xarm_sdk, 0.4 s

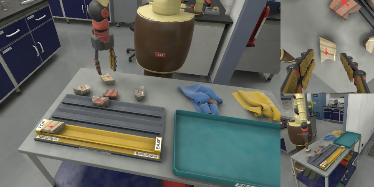R 406 -264 85, 0 0 -100, 71 -70 0, 63. Base. Camera 1110 5 583, -74 -9 -67, -15 99 3
arm.set_servo_cartesian([405.7, -263.6, 85.3, -179.8, 0.2, 45.4])
arm.set_gripper_position(404)
base.move(0.0, 0.0, 0.0)

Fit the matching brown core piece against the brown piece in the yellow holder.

arm.set_servo_cartesian([407.9, -264.3, 44.2, -179.9, 0.2, 45.8])
arm.set_gripper_position(146)
base.move(0.1, -0.1, 0.0)
